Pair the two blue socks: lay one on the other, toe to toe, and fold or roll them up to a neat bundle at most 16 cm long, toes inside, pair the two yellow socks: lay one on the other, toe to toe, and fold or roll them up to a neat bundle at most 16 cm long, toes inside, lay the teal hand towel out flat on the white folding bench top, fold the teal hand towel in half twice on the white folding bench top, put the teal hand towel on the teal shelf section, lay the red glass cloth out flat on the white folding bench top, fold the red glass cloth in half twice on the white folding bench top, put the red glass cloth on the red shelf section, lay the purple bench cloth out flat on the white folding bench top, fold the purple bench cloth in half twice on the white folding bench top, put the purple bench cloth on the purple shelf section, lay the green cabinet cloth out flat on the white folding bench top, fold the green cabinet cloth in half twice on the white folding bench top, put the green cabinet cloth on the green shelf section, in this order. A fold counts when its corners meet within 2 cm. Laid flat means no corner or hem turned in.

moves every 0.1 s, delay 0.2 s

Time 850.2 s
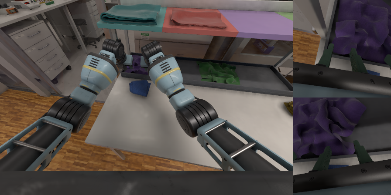C552 R509602387505582556600500491054e539576289 L470602393510583555598500482040e438577292 E500552

R500504502 L500504502
R500501501
L500500500
hold
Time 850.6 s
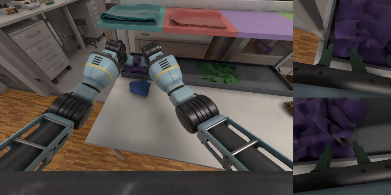C552 R509604389505584554600500491050e538572290 L471604394510584553598500482040e440574294 E500552

hold
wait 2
Re507498503
Re512496506
Re513495506
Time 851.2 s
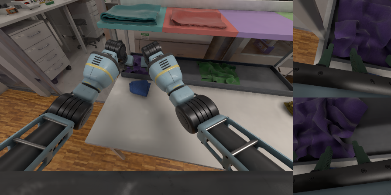C552 R509604389505584554600500491050e538572290 L471604394510584553598500482040e440574293 E500552

Re511495505
Re510493505
Re510493505
R500500500e510493505
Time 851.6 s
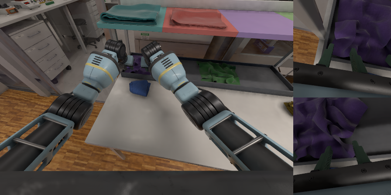C552 R509604389505584555600499491050e543570292 L471604394510584553598500482040e440574293 E500552

Re509493505
R500502500499500501500 L500502500
R500505501498500501500 L500504500499499500500
R500509501497500500500 L500508500497499500500
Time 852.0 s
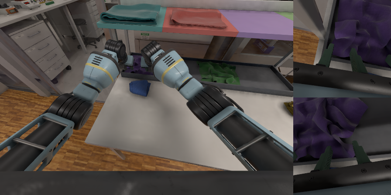C552 R509604389506584555600499491050e547567294 L471604394510584553598500482040e440574293 E500552

R500509501496499500500 L501509500496500500500
R500510500496499501500 L501510500496500501500
R499509500496500501500 L501509500497500501500
R499509499496500500500 L501508500497500501500
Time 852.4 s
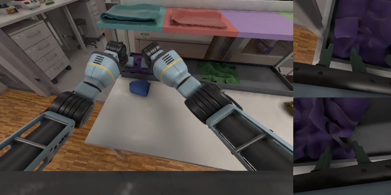C552 R509608389504586550600500492050e545565294 L471608394509587549598500483040e442572294 E500552

R500506500497500500500 L500507499496500500500
R500506500496500500500 L500506499496500500500
R500505499496500500500 L500505500496500501500
R499503498497500500500 L500504500
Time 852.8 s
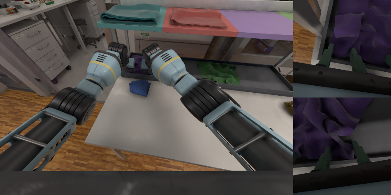C552 R509611389504589546600500492050e541561294 L471611394508589545598499483040e445569295 E500552

R500503498e488486498 L500502499498500500500
Re493492499
hold
R501503500
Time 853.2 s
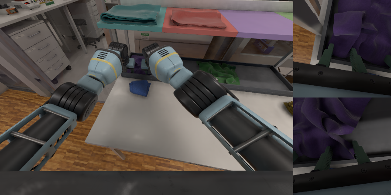C552 R509612389504590543600500491050e534553294 L471612394508591541598499483040e447565296 E500552

hold
hold
hold
R501504500499500500494 L500504500500500500495
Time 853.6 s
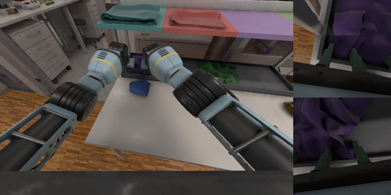C552 R509612389504590543600500491050e533552294 L471612394508591541598500482040e447564297 E500552

R501505499499500500490 L500505500500500500490
L500505500
R501505500499500500497
L500504500
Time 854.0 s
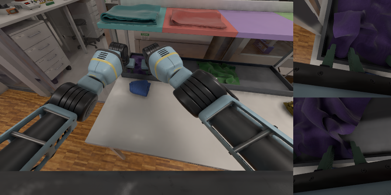C552 R509612389503590542600500492040e534552294 L472612395508590542598500482031e447565297 E500552

hold
R501505500500501499496 L500504500499500500496
Re503505500 L501504500
hold
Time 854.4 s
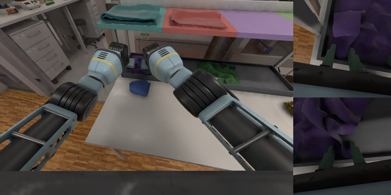C552 R509612389503591542600500492033e534552294 L472612394508591542598500482027e447564297 E500552

R501505499499500500500
hold
hold
R501505500499500500494 L500504500500500500495
L501504500
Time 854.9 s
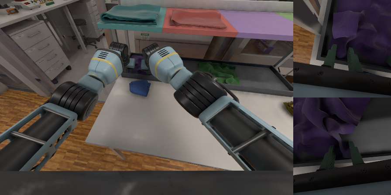C552 R509612389504590543600500491033e534553294 L472612394508591542598500482027e448564297 E500552

hold
hold
R500505499499500500494 L500504500499500500495
L501504499
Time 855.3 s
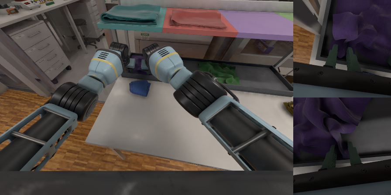C552 R509613389503590543600500492027e534553294 L472612394508590542598500482022e448564297 E500552

hold
hold
hold
R500505499500500499494 L500504500499499500496
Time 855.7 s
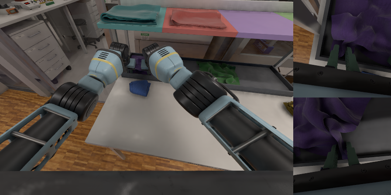C552 R508613389503590542600500492022e534553294 L472612394508591542598500482017e448564297 E500552

hold
hold
hold
R500505499499500500495 L500504500500500500495
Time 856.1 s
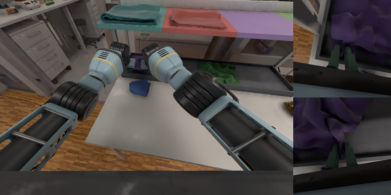C552 R508612389504590543600499492016e534553294 L472612394507591541599500483014e448564297 E500552

L501504500
hold
hold
R500505499499501500495 L500504500499500500497
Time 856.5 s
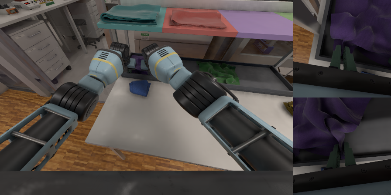C552 R508612389504590543600499492012e534553294 L473612394507591542599500483009e448564297 E500552

hold
R499505500 L501505500499500500505
Re499501500 Le500502500
L500504500500500500495e500500499
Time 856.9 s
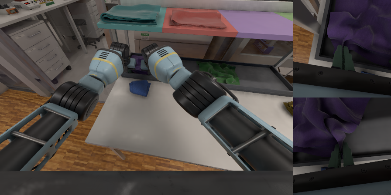C552 R508613389504590543600499491007e533553294 L473612394507591541599500483003e448564297 E500552

R500505499 Le501497498
hold
L500505499
L500505499499500500500
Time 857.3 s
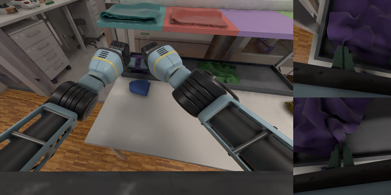C552 R508612388504590542600499491007e533552294 L473612394507591542599500483002e448564297 E500552

hold
hold
hold
hold
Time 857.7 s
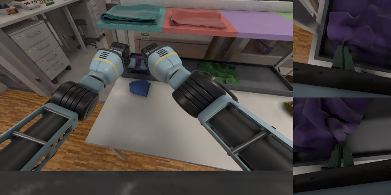C552 R508612389504590543600499491007e533553294 L473612394507591542598500483002e448564297 E500552

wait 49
R500503502501500500500e509510502 L500502500501500500500
R500501503502500500500e517518503 L499500501502500499500
R501498503503500500500e521520503 L499496503503501499500
R501494502505500500500e521518502 L499492503505501499500
R500492501505500500495e520516501 L500490502506500499500
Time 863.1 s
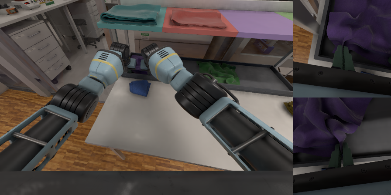C552 R508612389504590544600499491006e536556294 L473612394508590543598500483002e447566296 E500552

R500491500505500500500e517513501 L500491500505500499500
R500492499505500500500 L500492499504500499500
R500489499505500500500 L500489499505500499500
R500493498503500500500 L500493497
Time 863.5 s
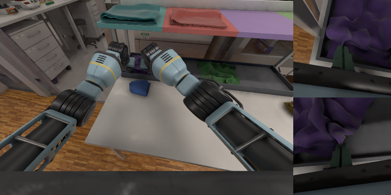C552 R508609389505586550600500491002e544562295 L473608395509587549598500482002e444571294 E500552

R500495499502500500500 L499496498502500500500
R500498499
L500500500
hold
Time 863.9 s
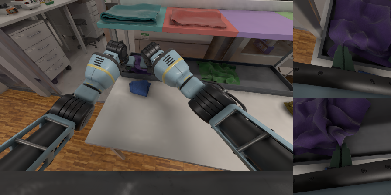C552 R508605389504583555600500491002e549565295 L473605394510584553598500482002e441575293 E500552

hold
hold
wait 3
R503496497501500499500 L503497496501500500500
R506492493502500498500 L506493492502500500500
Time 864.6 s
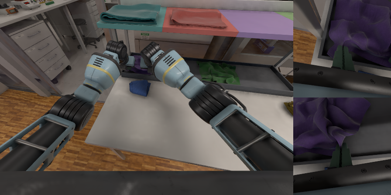C552 R508605389505583555600500491002e549566295 L473605394510584554598500482002e441575293 E500552

R512488487502501497500 L508488488502500500500
R515483483502502497500 L511483485502500500500
R517481481501502498500 L512482482502500500500
R517481481501501498500 L513482482
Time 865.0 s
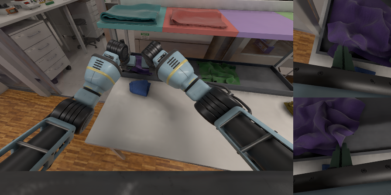C552 R511601385508582557599498490002e555568295 L475600390510582556598500482002e440578291 E500552

R516483482500502499500 L512483484501499499500
R515484484 L513483486
R515485486500502500500 L512485487
R516485486500502501500 L513485486499499500500
